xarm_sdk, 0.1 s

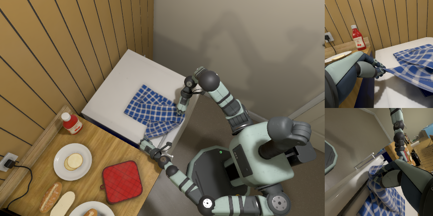R 289 -377 101, 1 0 -100, 62 78 1, 0, tips 13 38 103, 16 49 105, 3 46 104, -11 44 102. L 535 -287 60, -9 -68 -72, -82 47 -34, 0, tips 13 -38 105, 19 -45 106, 3 -35 103, -11 -38 102. Camera 609 90 1417, -15 -36 -92, -96 28 5
right.set_servo_cartesian([288.9, -377.2, 101.0, 179.7, 0.1, 141.6])
right.set_gripper_position(0)
right.move_thumb(13.1, 38.3, 102.5)
right.move_index(16.1, 48.5, 105.2)
right.move_middle(2.7, 46.2, 104.1)
right.move_ring(-10.9, 43.6, 102.3)
left.set_servo_cartesian([534.5, -286.5, 60.0, -154.9, -36.9, -135.7])
left.set_gripper_position(0)
left.move_thumb(13.0, -37.7, 104.6)
left.move_index(19.1, -44.6, 106.3)
left.move_middle(3.3, -34.6, 102.8)
left.move_ring(-10.7, -38.0, 102.5)

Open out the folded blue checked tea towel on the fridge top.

right.set_servo_cartesian([282.9, -380.3, 96.8, 179.7, 0.0, 145.0])
right.move_thumb(16.5, 59.2, 91.1)
right.move_index(16.3, 32.5, 98.1)
right.move_middle(3.6, 40.9, 101.7)
right.move_ring(-10.9, 43.0, 102.3)
left.set_servo_cartesian([539.9, -287.9, 60.0, -154.6, -35.5, -135.6])
left.set_gripper_position(5)
left.move_thumb(15.9, -65.1, 89.4)
left.move_index(15.8, -23.4, 95.6)
left.move_middle(4.4, -31.7, 100.9)
left.move_ring(-10.7, -38.8, 102.4)
